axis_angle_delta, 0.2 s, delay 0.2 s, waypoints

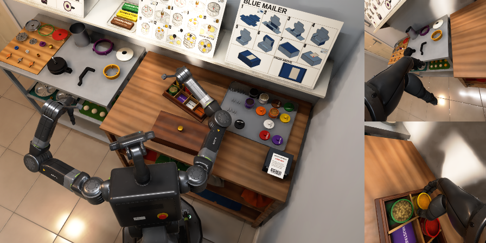R 726 -216 54, 0 0 -100, 100 -3 0, 43, tips 16 16 124, 24 74 126, 6 75 125, -10 43 56, -22 42 51. L 479 328 228, 0 0 -100, -100 0 0, 96, tips 15 12 123, 21 -106 124, 4 -106 125, -13 -107 122, -28 -104 102. Base. Camera -338 -150 1471, 49 -3 -87, -11 -99 -3

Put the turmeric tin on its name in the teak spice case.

right position: 0.0 0.0 1.0; rotation: 0.11 -0.39 0.91 0.6; gripper: 5.0; thumb: 0.0 -0.3 0.0; index: 0.0 0.4 0.0; middle: 0.0 0.3 0.0; ring: 0.0 0.0 0.0; little: 0.1 -0.1 0.1
left position: 0.0 0.0 0.0; rotation: 0.92 -0.34 -0.20 0.1
base: 0.0 0.0 0.0
